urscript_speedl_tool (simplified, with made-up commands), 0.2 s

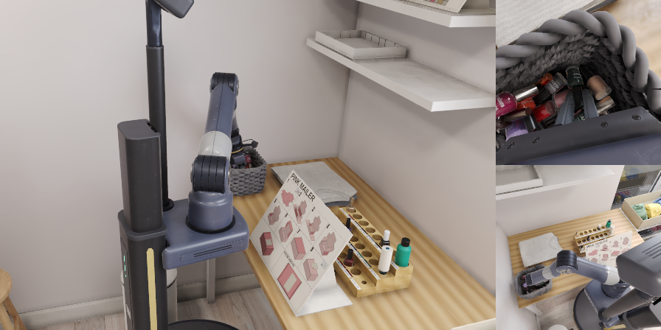R 33 980 1905, 34 94 -5, 14 -10 -99, 18. Base. Camera 1034, 2 44 90, 100 -4 0

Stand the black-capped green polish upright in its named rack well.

speedl(in_tool([0.001, 0.000, -0.005, 0.00, 0.00, 0.00]), a=5)
rq_move(228)
set_base([0.000, 0.000, 0.00])
